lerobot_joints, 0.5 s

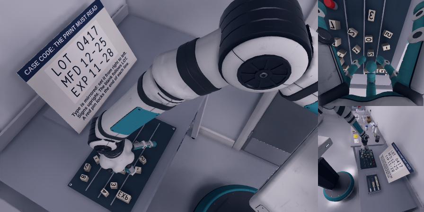R joints -40 52 95 -9 35 -104, 495 341 57, 3 -8 -100, -88 48 -7, 92, tips 0 -119 127, 112 -36 129, 13 18 147, 13 -17 94, -21 -7 146. Torso joints 855. Base. Camera 194 454 849, 41 -37 -83, -66 -75 0
{"j1.pos": -40.3, "j2.pos": 51.5, "j3.pos": 95.0, "j4.pos": -8.6, "j5.pos": 35.2, "j6.pos": -104.1, "grip.pos": 58, "thumb_x.pos": 0.0, "thumb_y.pos": -118.6, "thumb_z.pos": 126.9, "index_x.pos": 111.8, "index_y.pos": -36.3, "index_z.pos": 129.3, "middle_x.pos": 13.4, "middle_y.pos": 18.4, "middle_z.pos": 147.1, "ring_x.pos": 12.6, "ring_y.pos": -16.7, "ring_z.pos": 93.7, "little_x.pos": -20.9, "little_y.pos": -7.2, "little_z.pos": 146.1, "t1.pos": 855.0, "forward.pos": 0.0, "left.pos": 0.0, "turn_left.pos": 0.0}

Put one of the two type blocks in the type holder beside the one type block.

{"j1.pos": -40.4, "j2.pos": 52.4, "j3.pos": 94.6, "j4.pos": -8.4, "j5.pos": 34.6, "j6.pos": -104.9, "grip.pos": 59, "thumb_x.pos": 0.0, "thumb_y.pos": -118.7, "thumb_z.pos": 126.8, "index_x.pos": 111.6, "index_y.pos": -36.7, "index_z.pos": 129.5, "middle_x.pos": 13.0, "middle_y.pos": 18.5, "middle_z.pos": 147.2, "ring_x.pos": 12.6, "ring_y.pos": -16.8, "ring_z.pos": 94.2, "little_x.pos": -20.3, "little_y.pos": -7.4, "little_z.pos": 145.5, "t1.pos": 854.9, "forward.pos": -0.1, "left.pos": -0.1, "turn_left.pos": 0.0}
